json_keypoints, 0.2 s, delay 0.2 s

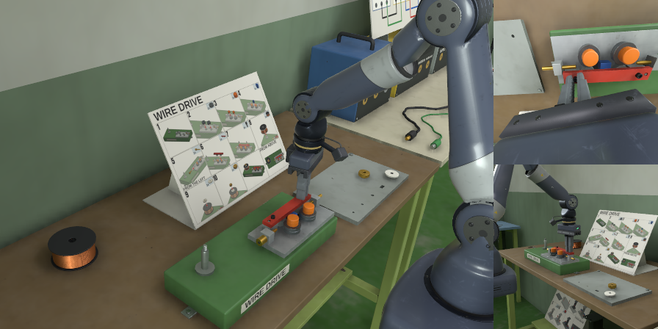R 461 1 107, 0 0 -100, -26 97 0, 9. Base. Camera -40 824 719, 55 -67 -49, -76 -65 4
{"arm": {"points": [461.1, 0.7, 226.8, 464.8, -13.0, 106.8, 457.3, 14.9, 106.9]}, "base": [0.0, 0.0, 0.000]}

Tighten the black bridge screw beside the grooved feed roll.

{"arm": {"points": [461.1, 0.6, 227.4, 465.4, -20.1, 107.4, 456.6, 21.9, 107.5]}, "base": [0.0, 0.1, 0.000]}
